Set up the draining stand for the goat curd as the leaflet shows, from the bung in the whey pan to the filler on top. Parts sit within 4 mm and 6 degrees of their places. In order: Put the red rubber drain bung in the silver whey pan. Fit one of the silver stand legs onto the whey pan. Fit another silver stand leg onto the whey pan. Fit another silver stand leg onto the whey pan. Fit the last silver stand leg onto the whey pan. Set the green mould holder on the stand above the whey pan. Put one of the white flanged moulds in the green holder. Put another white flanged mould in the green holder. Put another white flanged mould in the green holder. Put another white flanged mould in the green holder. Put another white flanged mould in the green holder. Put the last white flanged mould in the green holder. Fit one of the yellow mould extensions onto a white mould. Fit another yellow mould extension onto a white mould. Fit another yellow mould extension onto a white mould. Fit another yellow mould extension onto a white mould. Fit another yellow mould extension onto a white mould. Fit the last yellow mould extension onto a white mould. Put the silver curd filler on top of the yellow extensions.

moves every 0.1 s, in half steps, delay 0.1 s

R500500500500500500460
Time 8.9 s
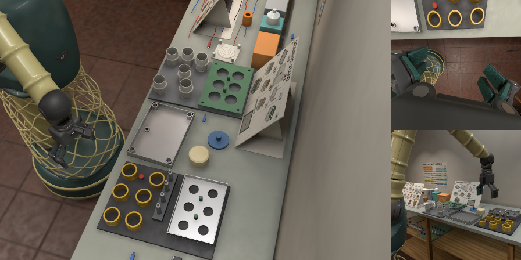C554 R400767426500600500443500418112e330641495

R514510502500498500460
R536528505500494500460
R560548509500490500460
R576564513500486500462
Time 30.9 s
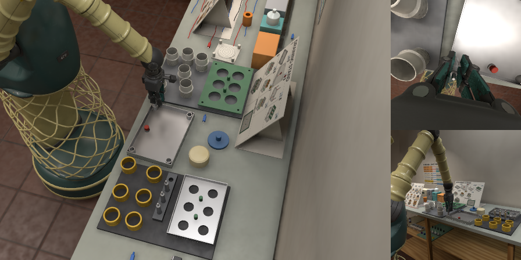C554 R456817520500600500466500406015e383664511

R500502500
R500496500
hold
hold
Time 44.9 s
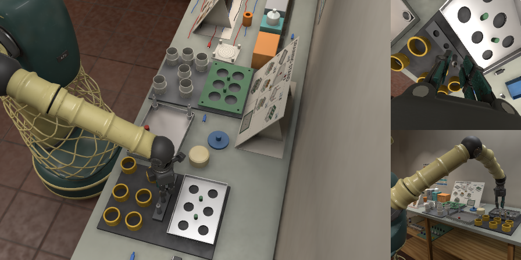C554 R469803411500600500535500406028e364694441

R502542500
R500552500
R498548500
R498532502
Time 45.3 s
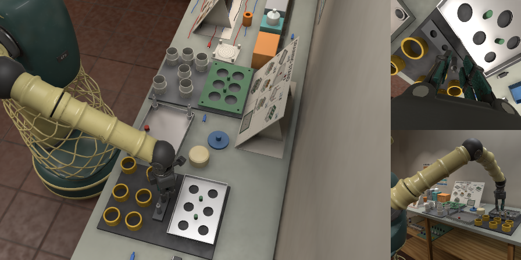C554 R470810411500600500535500406028e367697440

R498516502
R500506500
hold
hold
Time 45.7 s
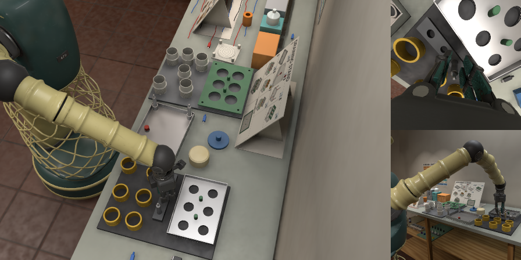C554 R469815411500600500535500406028e368699439

R500500500500500500472
hold
hold
hold
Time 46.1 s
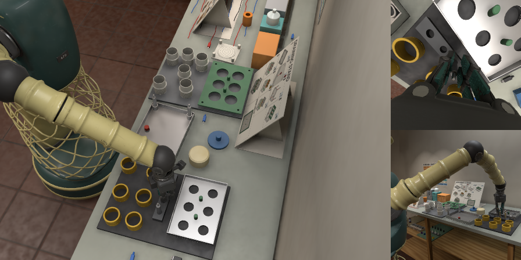C554 R469815411500600500535500406015e368700439

hold
hold
R500472502
R498448508500502500500
R484438526500508500500
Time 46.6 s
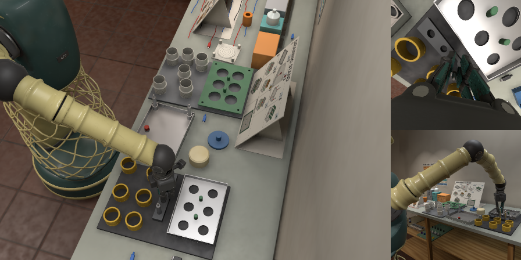C554 R470811411500600500535500406015e367699439

R469446549500518500500e466442521
R455458571500526500500e462432531
R447468585500532502500e465426541
R444480593500534502500
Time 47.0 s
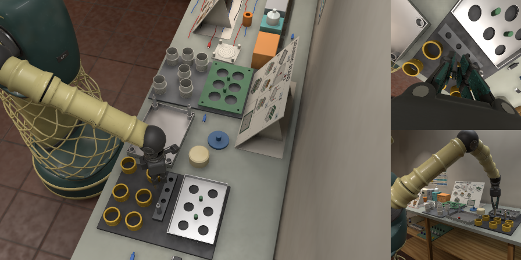C554 R460801425501600499517499401015e358682447

R444490597502534502500
R442498599502536502500
R442500597502536502500
R442504595502534500500
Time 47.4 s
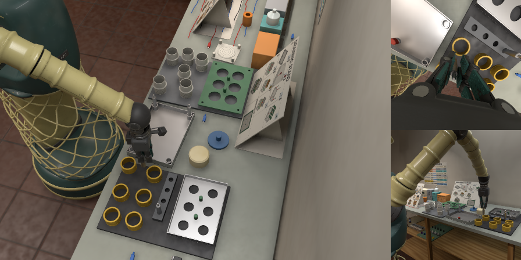C554 R449800443500600499494500400015e355671456

R441510591500534500500e489454562
R449520581500530502500e501466556
R461528565502524502500
R479538538502514502500
